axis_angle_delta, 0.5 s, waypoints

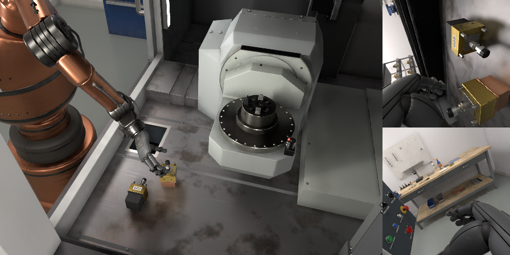R 492 -13 481, 45 85 -29, 84 -51 -18, 81, tips 13 -10 103, 18 89 104, 3 90 105, -11 90 102. L 231 642 98, -19 74 -64, -97 -24 1, 81, tips 13 8 104, 18 -87 105, 4 -87 105, -11 -88 102. Camera 862 915 917, -69 -20 -70, -27 96 0

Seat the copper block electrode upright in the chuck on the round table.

right position: 0.0 0.0 0.0
left position: -0.4 1.1 -5.9; rotation: 0.00 -0.02 1.00 0.4; thumb: 0.0 0.0 0.0; index: 0.0 0.0 0.0; middle: 0.0 0.0 -0.1; ring: 0.0 0.1 0.0
